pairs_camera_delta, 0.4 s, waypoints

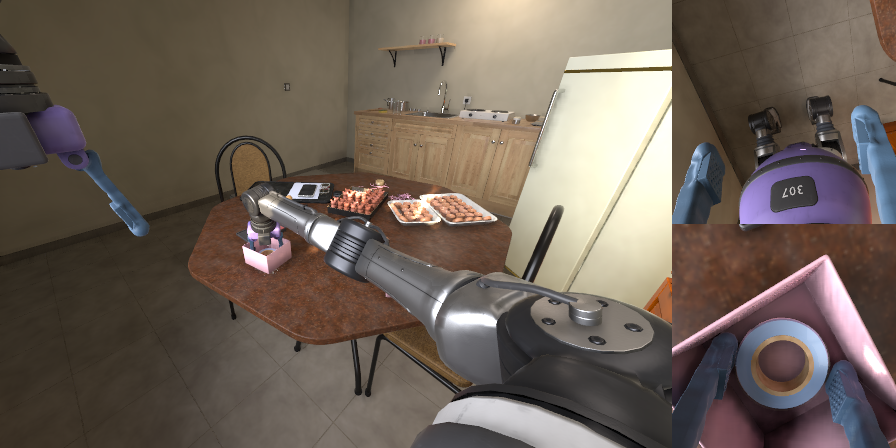R -208 91 814, -8 73 68, 98 -8 20, 72. L -262 20 260, 0 88 48, 68 -35 65, 100. Camera 493, 0 -88 -48

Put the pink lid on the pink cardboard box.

R: position x=+0 y=-24 z=-13 grip=+5
